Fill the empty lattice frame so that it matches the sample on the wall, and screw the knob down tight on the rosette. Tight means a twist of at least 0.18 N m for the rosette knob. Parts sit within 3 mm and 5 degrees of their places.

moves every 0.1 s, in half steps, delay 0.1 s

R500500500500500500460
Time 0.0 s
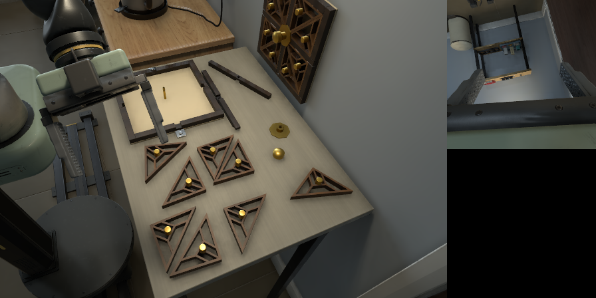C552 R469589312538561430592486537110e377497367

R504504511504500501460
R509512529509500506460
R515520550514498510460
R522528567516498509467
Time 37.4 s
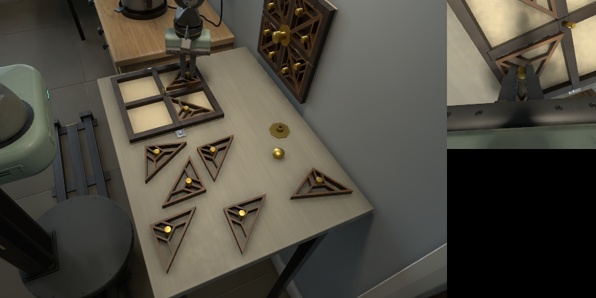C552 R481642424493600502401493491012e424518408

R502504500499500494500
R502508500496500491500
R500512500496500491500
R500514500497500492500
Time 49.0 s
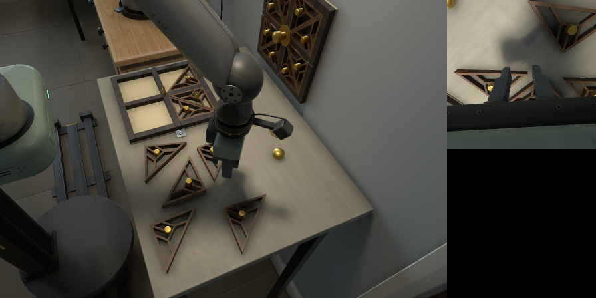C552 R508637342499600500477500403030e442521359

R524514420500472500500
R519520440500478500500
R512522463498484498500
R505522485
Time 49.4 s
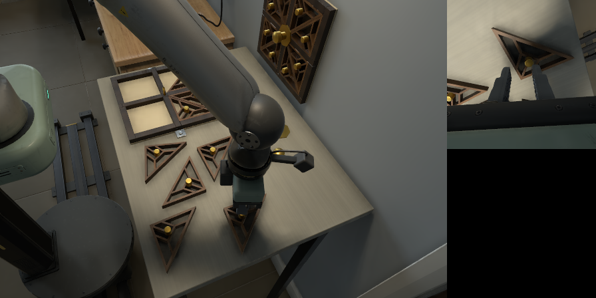C552 R514640322500600501501501400030e447527348

R502524498
R500524500
R500518500
hold
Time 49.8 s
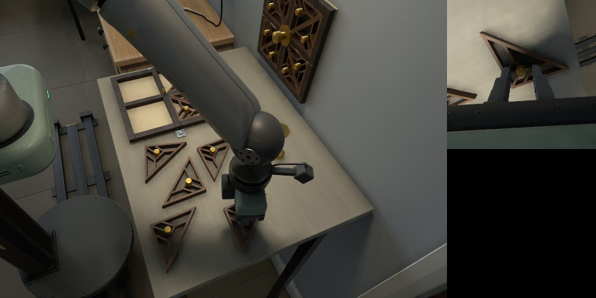C552 R514646320500600500504500400030e449530346

R498502502
hold
R500500500
R500500500500500500470
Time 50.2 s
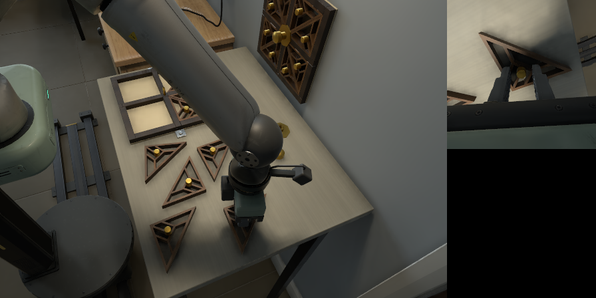C552 R514647320500600500504500400030e449531346

R500500500
hold
hold
R500490500
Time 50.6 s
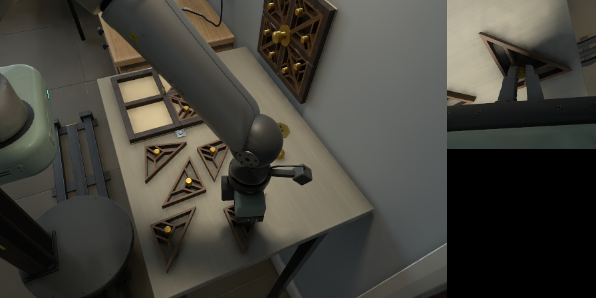C552 R514647320500600500504500400011e449531346

R500470500
R492460514500506500500
R477464539500516500500
R461474562500526502500
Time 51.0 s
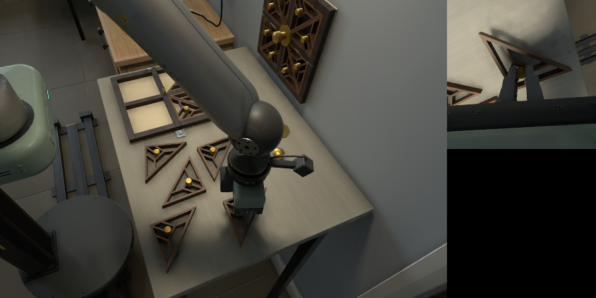C552 R513640323500600500501500400011e447527348

R453480574498532502500
R450486580498534502500
R448488585498534500500
R446490585498534500500
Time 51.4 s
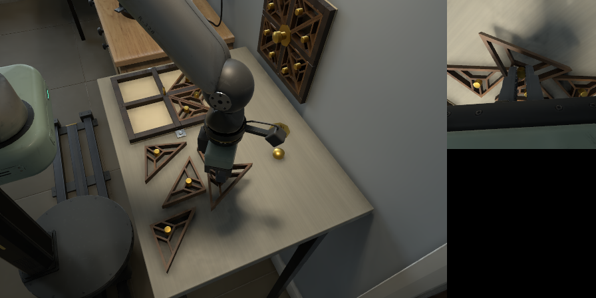C552 R502636340500600499476499403011e439518359

R446492583498536500500
R448494583500536500500
R448494585500534500500
R448494583498534500500
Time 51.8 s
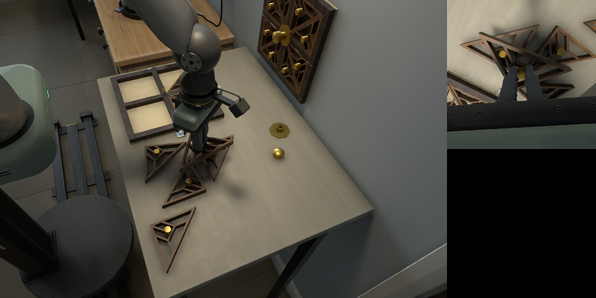C552 R491635358500600498451498413011e430512370

R448494585498534502500
R448496585498534500500
R448496583498536500500
R446496583498536500500
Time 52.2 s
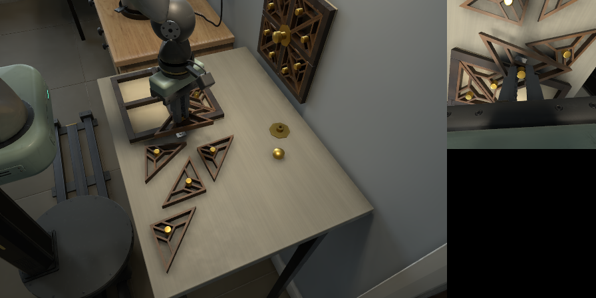C552 R479634377499600496430496429011e421507380

R448498585498534500500
R448498585498534500500
R448498585500536500500
R446500583500536498500
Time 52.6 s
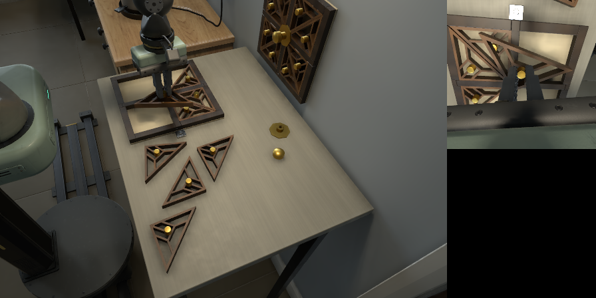C552 R467633396498600495413496450011e413505387

R448500583498534498500
R450500580498534500500
R453502574498536500500
R462506560498532498500
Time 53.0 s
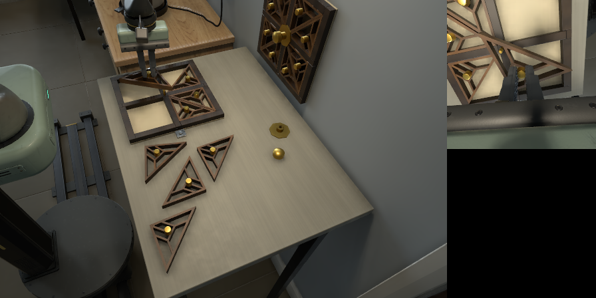C552 R457633412497600494404496472011e405504394

R471508544500526498500
R483506528500518500500
hold
hold
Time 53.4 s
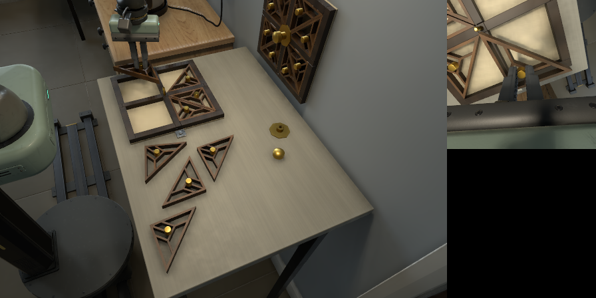C552 R450634422497600493400496493011e402505399

R500500500
hold
R500508500
R500524498
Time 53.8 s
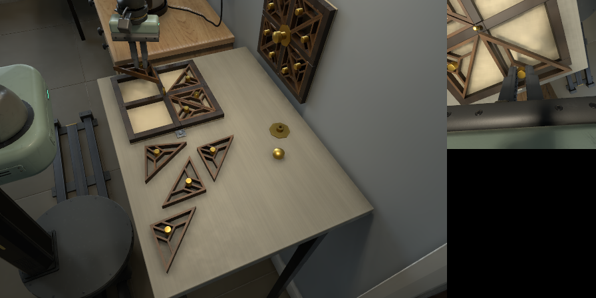C552 R450635422497600494400496492011e402505399

R500532498
R500530500
R500522500
R500512500
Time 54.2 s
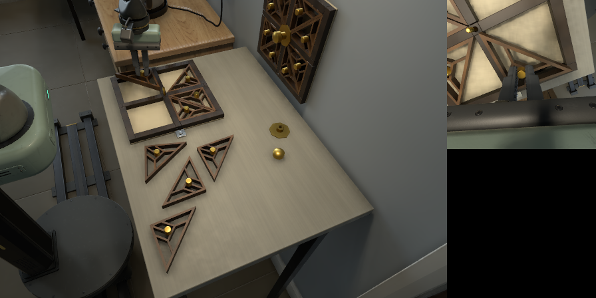C552 R450641422497600493400496492011e406508403

R500506502
R501502506
R503502506502500498500
R500506502506500497500
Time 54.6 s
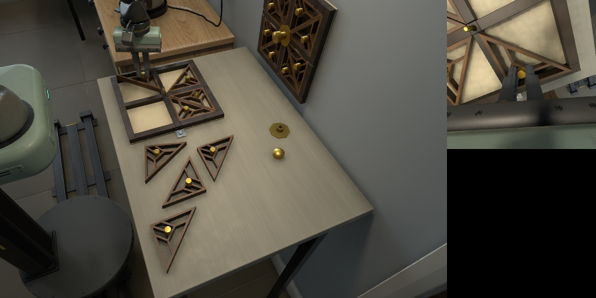C552 R450642423497600493400496492011e407509404

R500510500509500496500
R500514500509500496500
R500512500
R500510500502500500500
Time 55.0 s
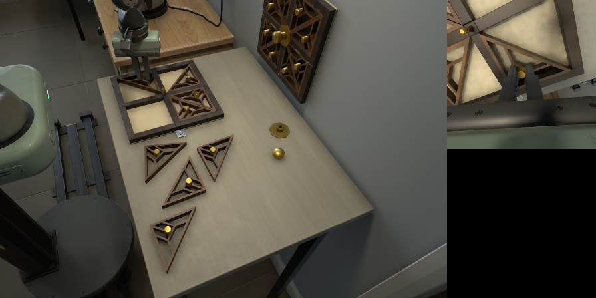C552 R450645423500600499400500492011e408509403

R498506500
hold
hold
R500502500500500500519
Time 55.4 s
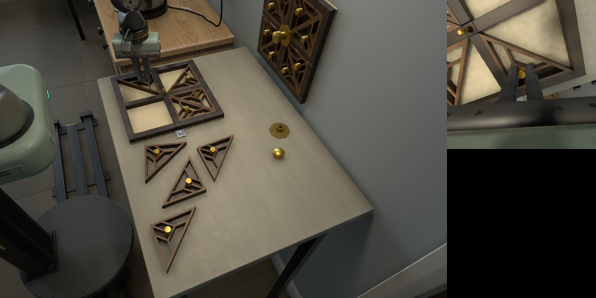C552 R450646423500600500400500492011e409509403

hold
R500502500
hold
R500490500
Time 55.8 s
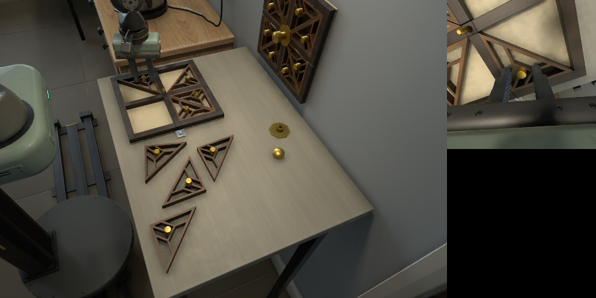C552 R450646423500600500400500492030e409509403

R500474500
R503464485
R511466457
R518474432
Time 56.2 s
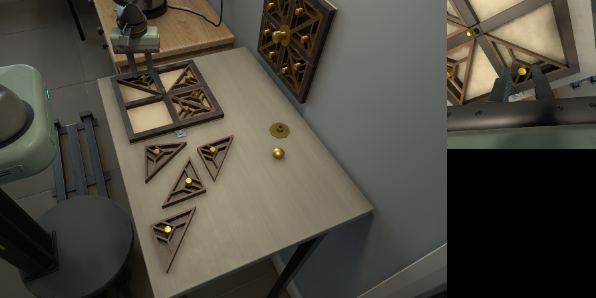C552 R451641421500600500400500492030e406507400

R521484415500502500500
R524490408
R525494406500502500500
R525498406
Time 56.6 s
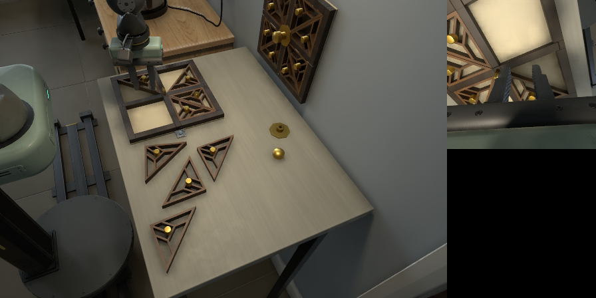C552 R456637401500600500400500493030e406503390

R523500406
R523502406
R525504406500502500500
R526506408
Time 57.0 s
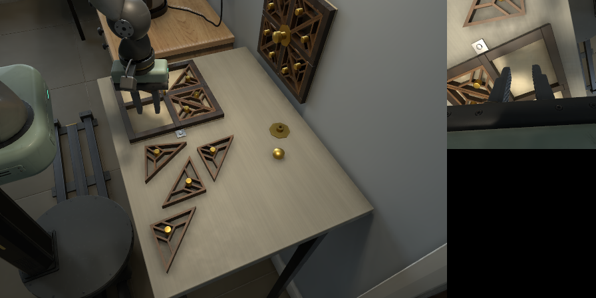C552 R461637380500600500400500494030e410503383

R522510411498502500500
R519516423
R515520440
R510524464
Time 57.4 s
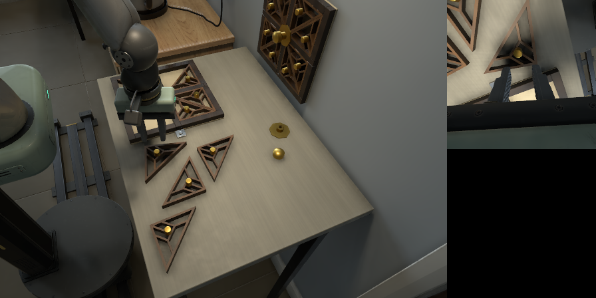C552 R466640362500600500400500495030e417505377

R506524487
R502524498
R500524500
R500518500
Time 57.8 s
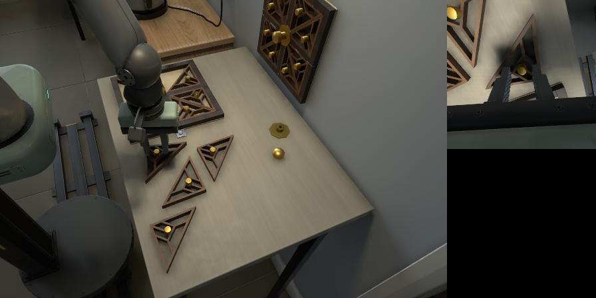C552 R467645359500600500400500495030e424508375

R500508500
hold
hold
R500500500500502500470
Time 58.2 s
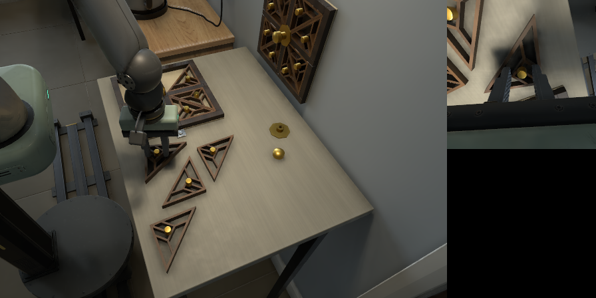C552 R467647359500600500400500495030e426509375

hold
hold
hold
R500496500
R500480500
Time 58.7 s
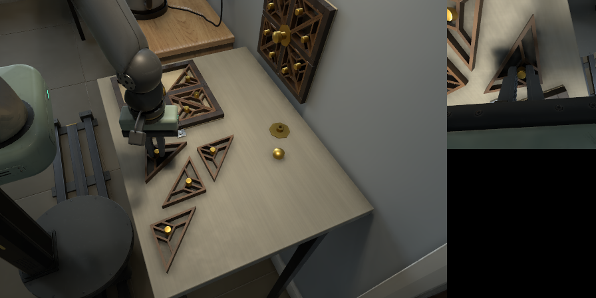C552 R467647359500600500400500496012e426509375

R499462504500498500500
R490456522500494498500
R481458540500492498500
R472466560497488496500
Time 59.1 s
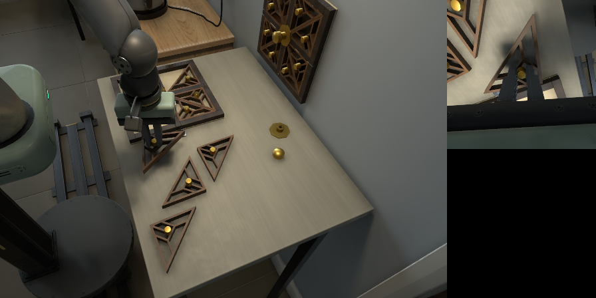C552 R466639362501600500400501493012e418506376

R469476573497486496500
R463484578500484498500
R463488578500484498500
R467494573497486496500
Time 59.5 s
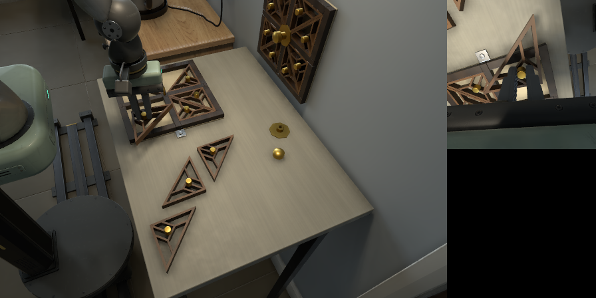C552 R458634378503600498402503482012e406501378

R469500567497486496500
R479504551500488498500
R486508533500492498500
R493508516500496500500
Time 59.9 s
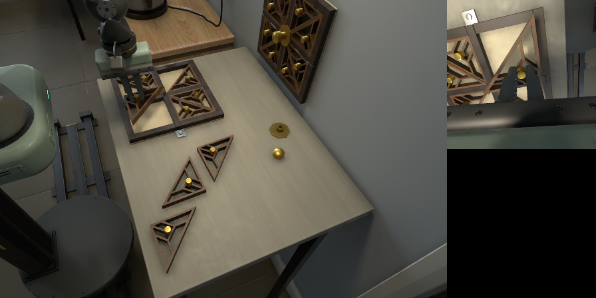C552 R453634390506600497404505473012e400500381

R497502505500498500500
hold
hold
R500516500
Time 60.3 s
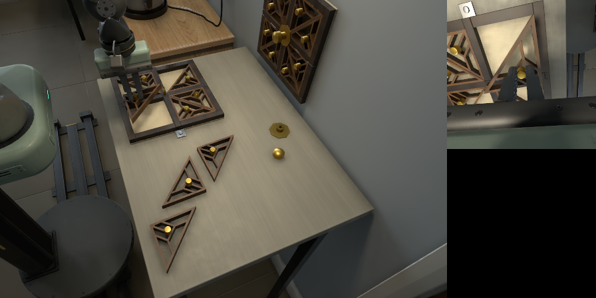C552 R452634392506600497404505471012e400500382

R498530500500502500500
R500530502
R500524500
R500518500
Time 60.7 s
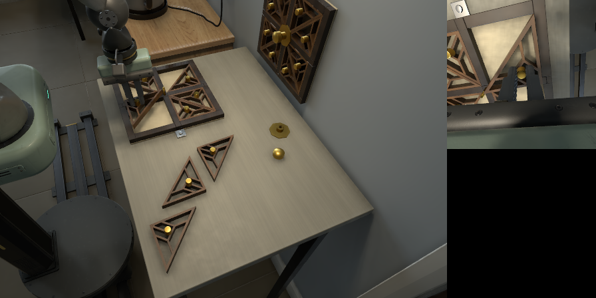C552 R452640392506600497404505472012e404502385

R498510500
R496504501
R494502503
R496504503501500504500
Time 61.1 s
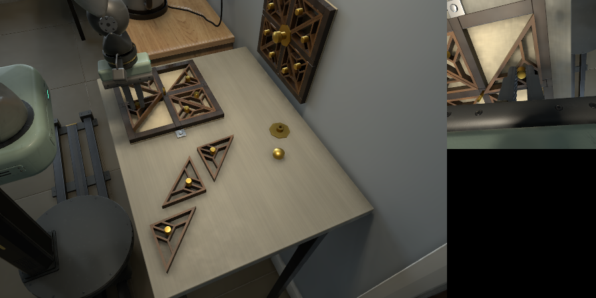C552 R451642392506600497404505472012e407503387

R498508500504500509500
R500512502506500509500
R500514502503500508500
R500512502
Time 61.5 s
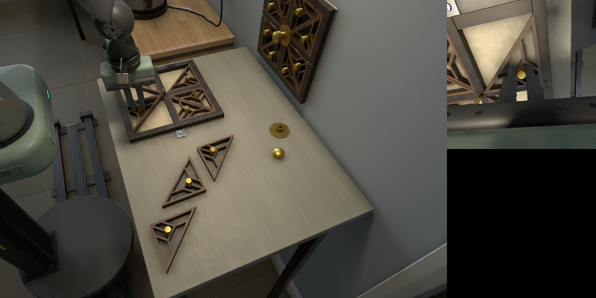C552 R451644392501600499404501472012e410504386

R500508502
R500504500
hold
hold
